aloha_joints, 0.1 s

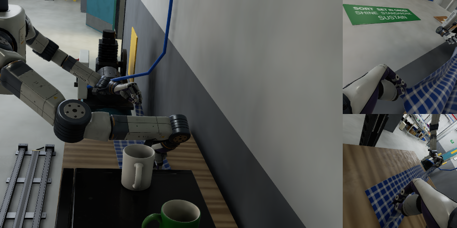R joints 61 38 -57 53 97 -92 -111, 602 -302 127, 14 0 -99, -46 88 -7, 0, tips 14 36 126, 24 47 125, 7 52 126, -10 43 56, -22 42 51. L joints 27 58 -54 78 22 39 37, 602 288 152, 64 -55 -54, -40 36 -84, 0, tips 16 -39 125, 25 -50 126, 4 -46 125, -10 -43 56, -22 -42 51. Torso joints 834. Base. Camera 337 -1546 860, 21 90 -38, 98 -18 12
[0.467, 1.012, -0.941, 1.368, 0.377, 0.676, 0.649, 0.00, 0.016, -0.039, 0.125, 0.025, -0.050, 0.126, 0.004, -0.046, 0.125, -0.010, -0.043, 0.056, -0.022, -0.042, 0.051, 1.059, 0.658, -0.998, 0.922, 1.694, -1.603, -1.945, 0.00, 0.014, 0.036, 0.126, 0.024, 0.047, 0.125, 0.007, 0.052, 0.126, -0.010, 0.043, 0.056, -0.022, 0.042, 0.051, 0.834, 0.000, 0.000, 0.000]

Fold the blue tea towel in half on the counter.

[0.520, 0.991, -0.937, 1.338, 0.370, 0.672, 0.681, 0.00, 0.017, -0.059, 0.118, 0.021, -0.039, 0.121, 0.005, -0.040, 0.121, -0.011, -0.043, 0.056, -0.022, -0.042, 0.051, 1.085, 0.658, -0.984, 0.930, 1.688, -1.600, -1.915, 0.00, 0.017, 0.059, 0.117, 0.021, 0.039, 0.121, 0.005, 0.042, 0.121, -0.010, 0.044, 0.056, -0.021, 0.041, 0.052, 0.834, 0.000, 0.000, 0.000]
